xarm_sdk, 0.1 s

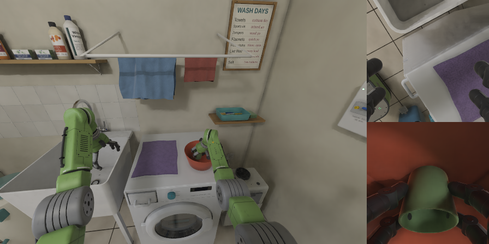R 815 -190 47, 48 13 -87, -26 97 0, 40, tips 19 -28 146, 18 29 146, -18 29 146, -18 -27 146. L 661 327 200, 21 -5 -98, 86 -46 21, 100, tips 18 58 147, 18 -58 147, -18 -58 147, -18 58 147. Camera 126 -9 654, 89 -9 -45, -11 -99 0
right.set_servo_cartesian([815.4, -190.4, 46.5, 180.0, 29.9, -164.9])
right.set_gripper_position(271)
right.move_thumb(18.9, -27.6, 146.4)
right.move_index(18.4, 28.6, 146.3)
right.move_middle(-18.4, 28.8, 146.3)
right.move_ring(-18.4, -27.3, 146.4)
left.set_servo_cartesian([661.0, 327.1, 199.6, 167.7, -3.1, 62.4])
left.set_gripper_position(673)
left.move_thumb(18.4, 57.9, 146.7)
left.move_index(18.4, -58.0, 146.9)
left.move_middle(-18.4, -58.0, 146.9)
left.move_ring(-18.4, 58.0, 146.9)

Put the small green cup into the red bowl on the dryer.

right.set_servo_cartesian([815.5, -190.7, 45.1, 179.9, 29.9, -164.9])
right.set_gripper_position(260)
right.move_thumb(18.8, -28.7, 146.4)
right.move_index(18.4, 29.7, 146.3)
right.move_middle(-18.4, 29.9, 146.3)
right.move_ring(-18.4, -28.4, 146.4)
left.set_servo_cartesian([661.5, 326.8, 199.5, 167.8, -3.1, 62.4])
left.set_gripper_position(674)
left.move_thumb(18.4, 58.1, 146.6)
left.move_index(18.4, -58.3, 146.8)
left.move_middle(-18.4, -58.3, 146.8)
left.move_ring(-18.4, 58.3, 146.8)
